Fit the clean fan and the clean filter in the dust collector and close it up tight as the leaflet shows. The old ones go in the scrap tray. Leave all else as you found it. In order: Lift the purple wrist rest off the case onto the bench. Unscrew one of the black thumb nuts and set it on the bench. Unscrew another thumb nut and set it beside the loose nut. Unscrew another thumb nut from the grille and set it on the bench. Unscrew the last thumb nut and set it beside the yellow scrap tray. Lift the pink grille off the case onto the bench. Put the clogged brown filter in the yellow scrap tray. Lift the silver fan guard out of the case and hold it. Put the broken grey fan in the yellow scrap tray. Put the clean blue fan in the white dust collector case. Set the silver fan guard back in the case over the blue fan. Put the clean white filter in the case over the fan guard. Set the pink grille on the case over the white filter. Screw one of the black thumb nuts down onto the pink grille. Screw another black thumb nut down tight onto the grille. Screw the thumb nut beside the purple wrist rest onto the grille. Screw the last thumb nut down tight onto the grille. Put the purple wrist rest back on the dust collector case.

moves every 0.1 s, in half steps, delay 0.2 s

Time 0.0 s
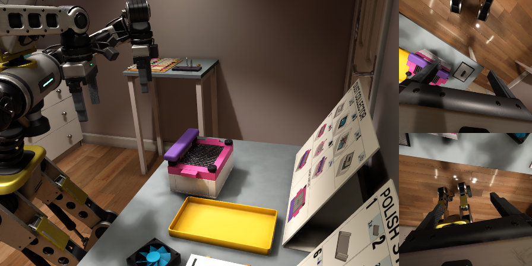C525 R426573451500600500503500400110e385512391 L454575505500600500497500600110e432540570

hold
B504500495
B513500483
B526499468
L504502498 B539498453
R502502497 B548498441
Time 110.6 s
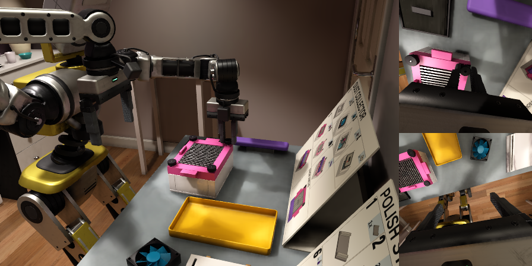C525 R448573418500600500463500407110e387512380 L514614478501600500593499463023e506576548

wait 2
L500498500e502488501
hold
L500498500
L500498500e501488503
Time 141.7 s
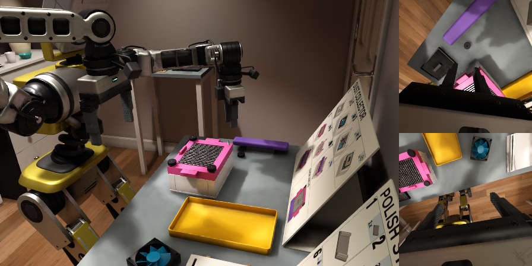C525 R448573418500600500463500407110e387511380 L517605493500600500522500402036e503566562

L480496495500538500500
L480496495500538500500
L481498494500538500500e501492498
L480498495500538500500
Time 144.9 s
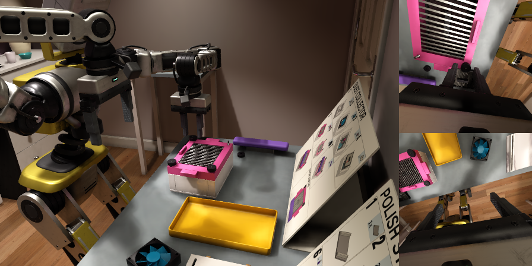C525 R448573418500600500463500407110e387511380 L488611488500600500407500536036e504568557

L500502500
hold
L500504500
L500506500
L500508500
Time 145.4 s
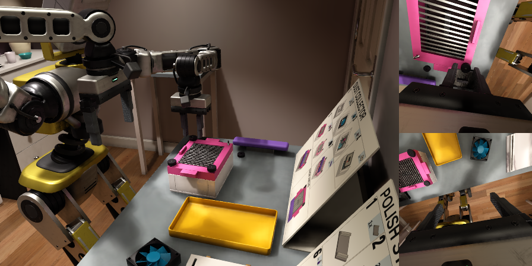C525 R448573418500600500463500407110e387511380 L488612488500600500406500535036e504568557

L499510502
L499510502
L500508500
L500506500
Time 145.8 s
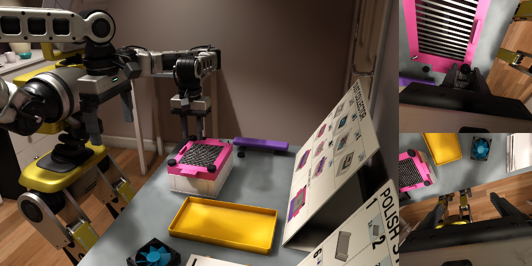C525 R448573418500600500463500407110e387511380 L487614488500600500406500535036e504569557

L500504500
hold
hold
L500500500500500500496
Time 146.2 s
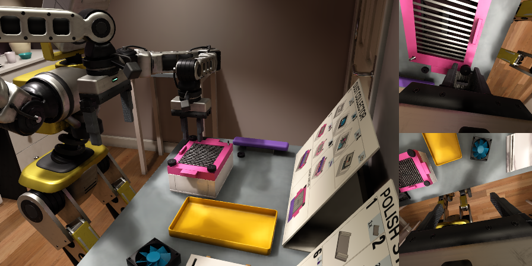C525 R448573418500600500463500407110e387511379 L488615488500600500406500535036e504570558

hold
L500500500500500500496
L500500500500500500496
L500500500500500500496
L500500500500500500496
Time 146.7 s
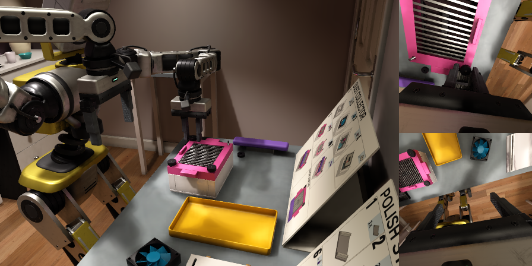C525 R448573418500600500463500407110e387511380 L488615488500600500406500535030e504570558

L500500500500500500496
L500500500500500500496
hold
L500500500500500500496
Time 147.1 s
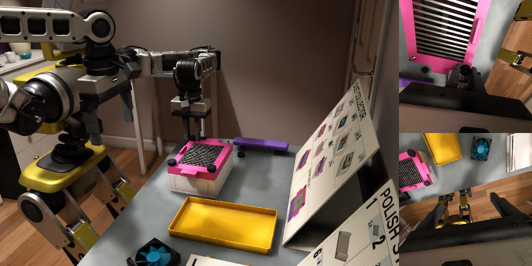C525 R448573418500600500463500407110e387511380 L487615488500600500406500535023e504570558

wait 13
L500500500500494500500
L500500500500482500500
L500500500500472500500
L500500500500468500500
L500500500500468500500
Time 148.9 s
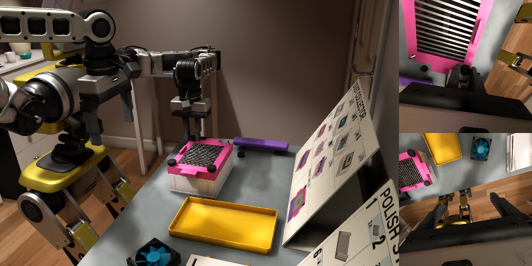C525 R448573418500600500463500407110e387511380 L487615488500600500405500530023e504570558

L500500500500470500500
L500500500500470500500
L500500500500470500500
L500500500500470500500
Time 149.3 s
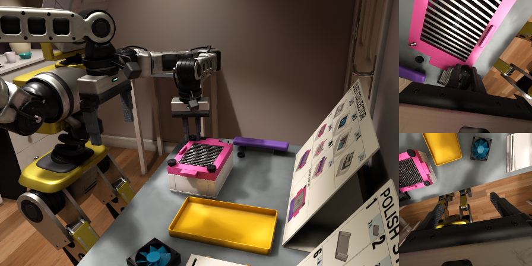C525 R448573418500600500463500407110e387511380 L487615488500600500400500507023e504570558

L500500500500470500500
L500500500500468500500
L500500500500468500500
L500500500500470500500
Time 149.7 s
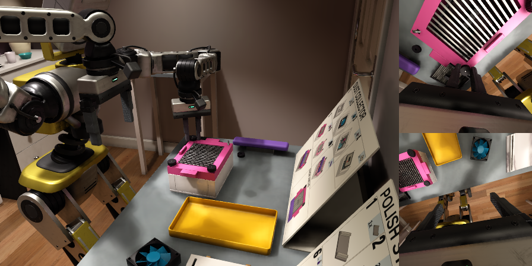C525 R448573418500600500463500407110e387511380 L488615488500600500401500484023e504570558

L500500500500470500500
L500500500500470500500
L500500500500470500500
L500500500500470500500
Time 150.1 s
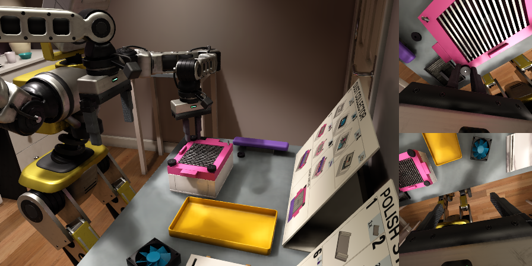C525 R448573418500600500463500407110e387511380 L488615488500600500408500461023e504570558

L500500500500470500500
L500500500500476500500
hold
hold
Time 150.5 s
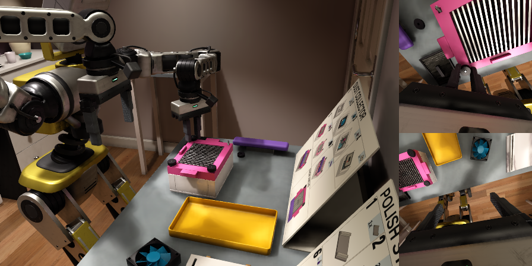C525 R448573418500600500463500407110e387511380 L488615488500600500419500441023e504570558

hold
L500500500500484500500
L500500500500456500500
L500500500500438500500
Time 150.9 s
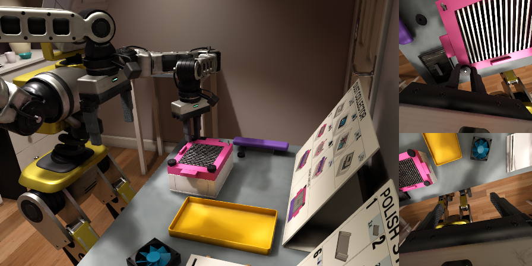C525 R448573418500600500463500407110e387511380 L488615488500600500422500437023e504571558

L500500500500432500500
L500500500500432500500
L500500500500430500500
L500500500500430500500
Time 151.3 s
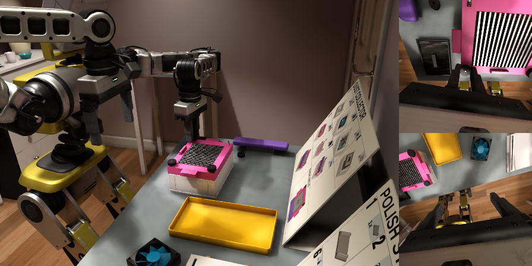C525 R448573418500600500463500407110e387511380 L488615488500600500454500411023e504571558

L500500500500432500500
L500500500500432500500
L500500500500430500500
L500500500500430500500
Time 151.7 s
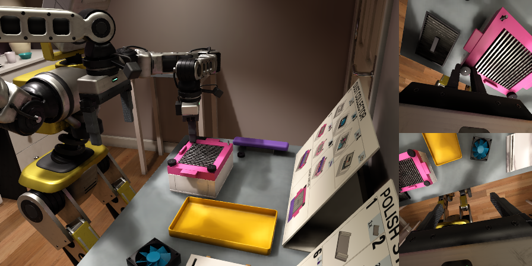C525 R448573418500600500463500407110e387511380 L488615488500600500504500400023e504571558

L500500500500430500500
L500500500500446500500
L500500500500474500500
hold
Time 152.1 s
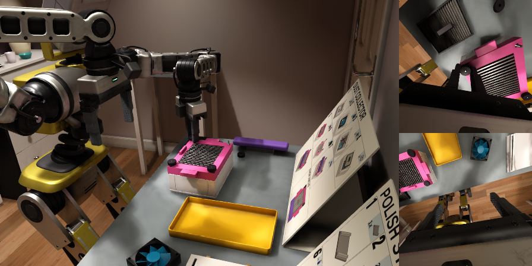C525 R448573418500600500463500407110e387511380 L488615488500600500554500416023e504572558

hold
hold
hold
hold
L500498500
hold
L500500500
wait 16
L500500500500500500514
hold
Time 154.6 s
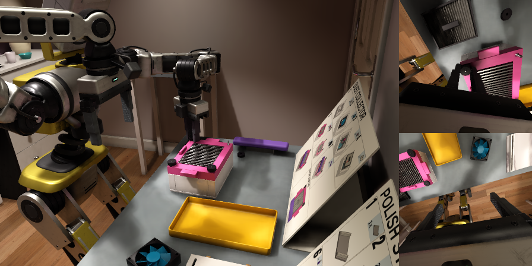C525 R448573418500600500463500407110e387511380 L488615488500600500563500422023e504572558

hold
hold
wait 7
L500500500500508500500
L500500500500530500500
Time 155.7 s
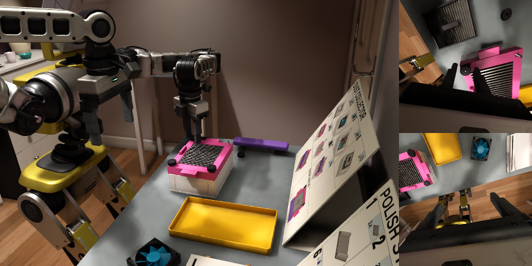C525 R448573418500600500463500407110e387511380 L488615488500600500563500422037e504572558

L500500500500552500500
L500500500500560500500
L500500500500562500500
L500500500500562500500
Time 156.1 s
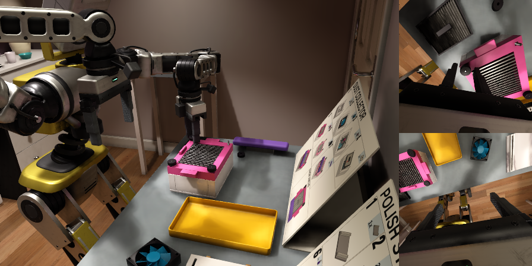C525 R448573418500600500463500407110e387511380 L488615488500600500540500408037e504572558

L500500500500562500500
L500500500500560500500
L500500500500560500500
L500500500500562500500
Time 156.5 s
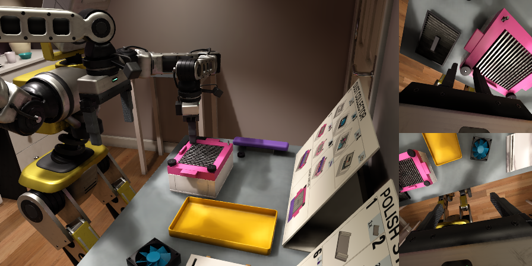C525 R448573418500600500463500407110e387511380 L488615488500600500494500400037e504572558

L500500500500562500500
L500500500500560500500
L500500500500560500500
L500500500500562500500
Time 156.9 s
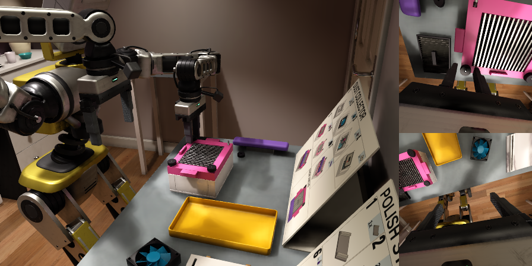C525 R448573418500600500463500407110e387511380 L488615488500600500450500413037e504572557

L500500500500562500500
L500500500500562500500
L500500500500562500500
L500500500500560500500
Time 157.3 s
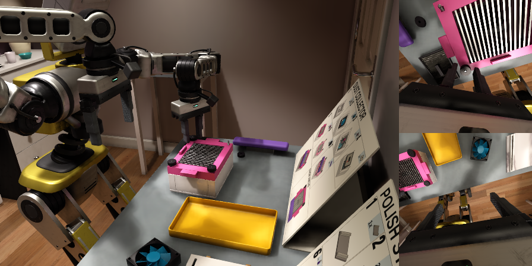C525 R448573418500600500463500407110e387511380 L488615488500600500417500445037e504572557

L500500500500560500500
L500500500500562500500
L500500500500562500500
L500500500500562500500
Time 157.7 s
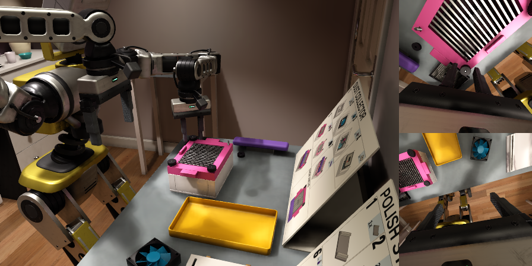C525 R448573418500600500463500407110e387511380 L488615488500600500401500488037e504573557

L500500500500560500500
L500500500500560500500
L500500500500562500500
L500500500500562500500
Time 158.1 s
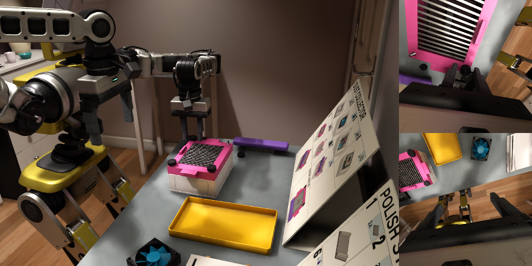C525 R448573418500600500463500407110e387511380 L488615488500600500406500534037e504573557

L499500502500562500500
L499500502500554500500
L500500500500530500500
hold
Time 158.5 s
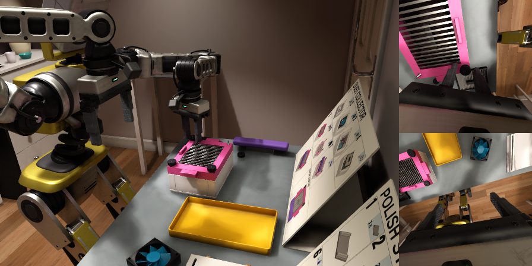C525 R448573418500600500463500407110e387511380 L487615488500600500427500569037e504573557

hold
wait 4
L500500500500500500496
hold
L500500500500500500496
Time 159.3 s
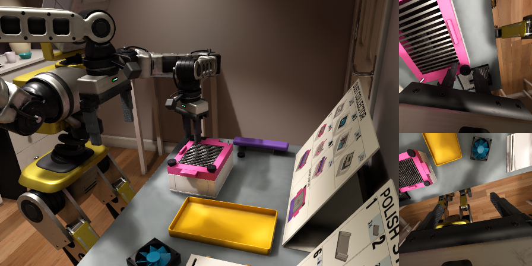C525 R448573418500600500463500407110e387511380 L487615488500600500437500578037e504573557

hold
L500500500500500500496
hold
L500500500500500500496
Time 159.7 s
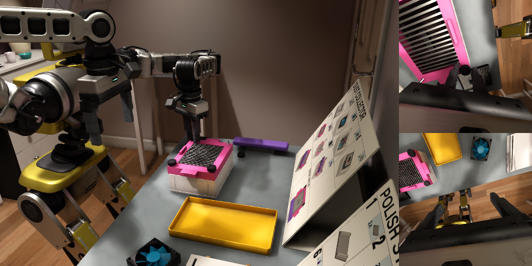C525 R448573418500600500463500407110e387511380 L487615488500600500437500578029e504573557

hold
L500500500500500500496
hold
L500500500500500500496
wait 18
L500500500500490500500
L500500500500460500500
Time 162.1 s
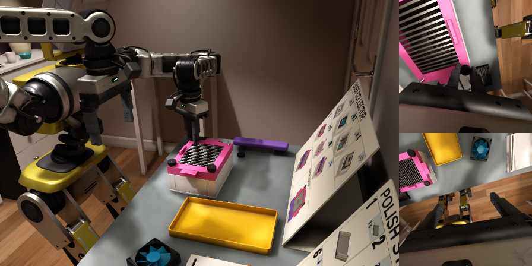C525 R448573418500600500463500407110e387511380 L487615488500600500437500578023e504573557

L500500500500434500500
L500500500500422500500
L500500500500420500500
L500500500500420500500
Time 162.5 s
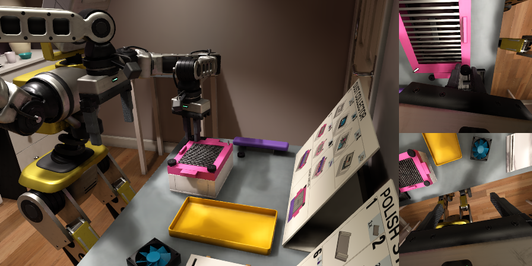C525 R448573418500600500463500407110e387511380 L487615488500600500414500552023e504573557

L500500500500422500500
L500500500500422500500
L500500500500420500500
L500500500500420500500
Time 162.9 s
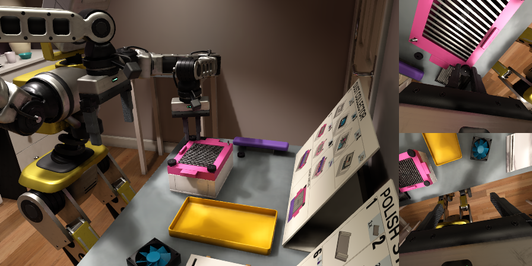C525 R448573418500600500463500407110e387511380 L487615488500600500400500494023e504574557

L500500500500422500500
L500500500500422500500
L500500500500420500500
L500500500500420500500
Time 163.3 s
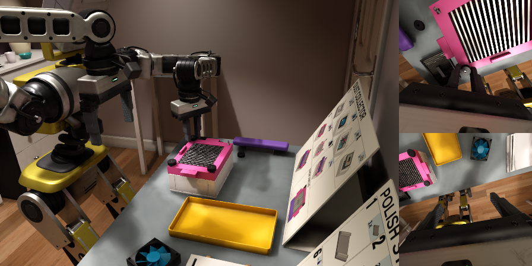C525 R448573418500600500463500407110e387511380 L488615488500600500421500439023e503574557

L500500500500420500500
L500500500498420499500
L500500500498422499500
L500500500500422500500
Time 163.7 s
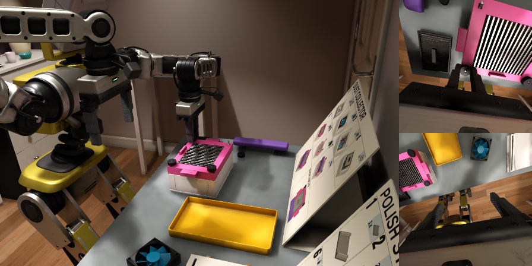C525 R448573418500600500463500407110e387511380 L488615488500600500469500405023e503575557

L500500500500420500500
L500500500500420500500
L500500500499422502500
L500500500499430502500
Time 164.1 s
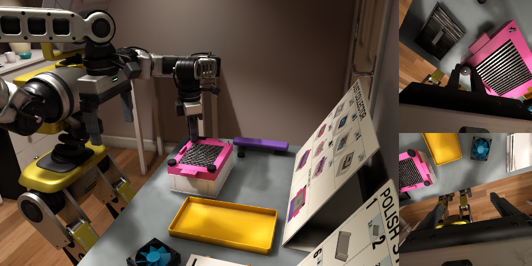C525 R448573418500600500463500407110e387511380 L488614488500600500528500404023e503575557

L500500500500460500500
hold
hold
L500500500500500500500
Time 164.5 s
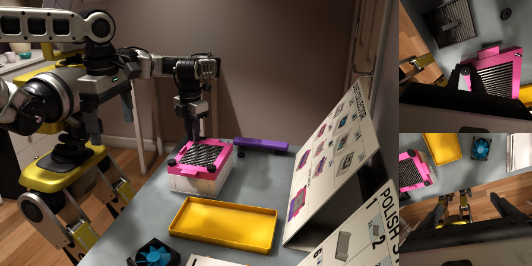C525 R448573418500600500463500407110e387511380 L488614488500600500563500422023e503576557

hold
L500498500
Le502488501
L500500500e500500500
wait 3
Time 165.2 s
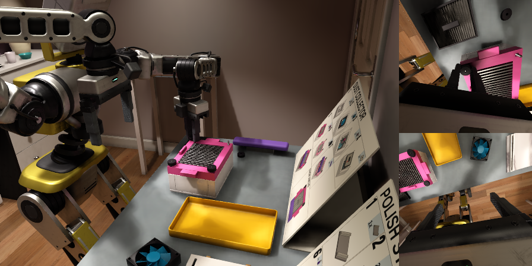C525 R448573418500600500463500407110e387511380 L488614488500600500563500422023e503576557

hold
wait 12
L500500500500500500514
hold
hold
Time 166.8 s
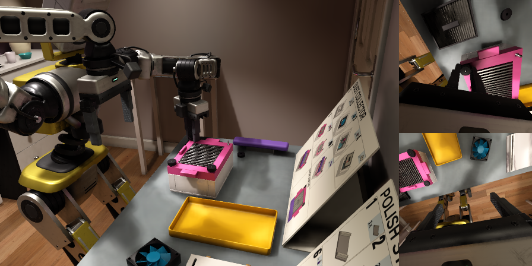C525 R448573418500600500463500407110e387511380 L488614488500600500563500422023e503576557

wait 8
L500500500500508500500
L500500500500530500500
L500500500500552500500
L500500500500560500500
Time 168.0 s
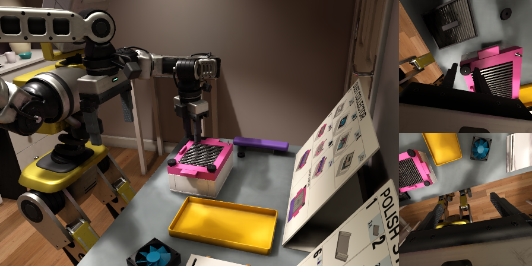C525 R448573418500600500463500407110e387511380 L488614488500600500561500421037e503576557

L500500500500562500500
L500500500500562500500
L500500500500562500500
L500500500500560500500
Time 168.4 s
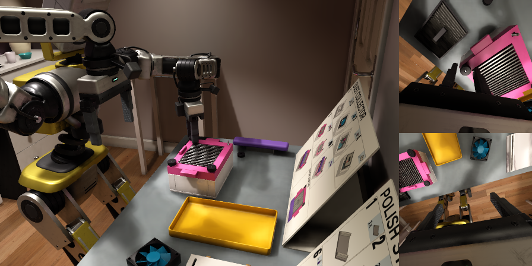C525 R448573418500600500463500407110e387511380 L488614488500600500523500403037e503576557

L500500500500560500500
L500500500500562500500
L500500500500562500500
L498500499500562500500
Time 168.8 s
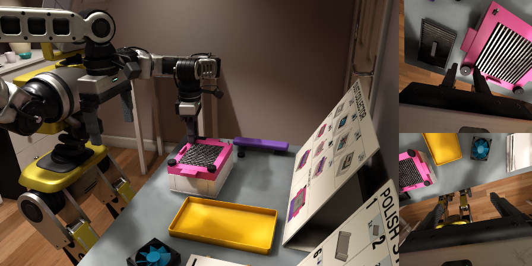C525 R448573418500600500463500407110e387511380 L488614488500600500478500403037e503576557

L498500499500560500500
L500500500500560500500
L502500501500562500500
L502500501500562500500
